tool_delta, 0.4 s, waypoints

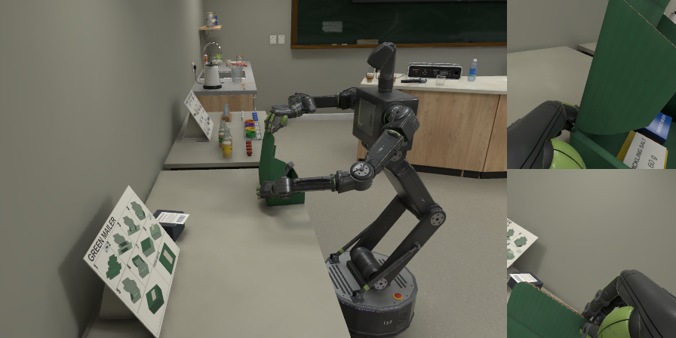R 69 504 1679, -50 80 -32, -79 -58 -20, 0, tips 16 39 123, 21 52 126, 4 50 123, -12 48 121, -27 50 109. L 84 754 1558, 31 70 64, 87 6 -49, 96, tips 15 12 123, 21 -106 124, 4 -106 125, -12 -107 122, -27 -102 104. Base. Camera 1610, 0 38 93, 100 1 0

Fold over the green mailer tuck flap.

R502460499486500498501t504534482i498479490m501493496r501495498l500499500 L500500500500500501500t500500500i500500501m500500500r500500500l500498499 B500500500
